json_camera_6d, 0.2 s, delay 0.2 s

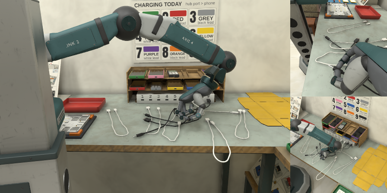R 148 85 806, -9 96 -28, -84 8 53, 0, tips 18 36 106, 19 55 108, 7 45 63. Base. Camera 1178, -3 -96 -29
{"arm": {"position": [0.148, 0.085, 0.806], "rotation": [-0.529, -0.286, -0.799, -0.844, 0.079, 0.530], "gripper": 0.000, "thumb": [0.018, 0.036, 0.106], "index": [0.019, 0.055, 0.108], "middle": [0.007, 0.045, 0.063]}, "base": [0.000, 0.000, 0.000]}

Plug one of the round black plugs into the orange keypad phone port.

{"arm": {"position": [0.153, 0.071, 0.807], "rotation": [-0.670, -0.304, -0.677, -0.738, 0.172, 0.653], "gripper": 0.000, "thumb": [0.021, 0.056, 0.093], "index": [0.023, 0.037, 0.095], "middle": [0.007, 0.045, 0.063]}, "base": [0.000, 0.000, 0.000]}
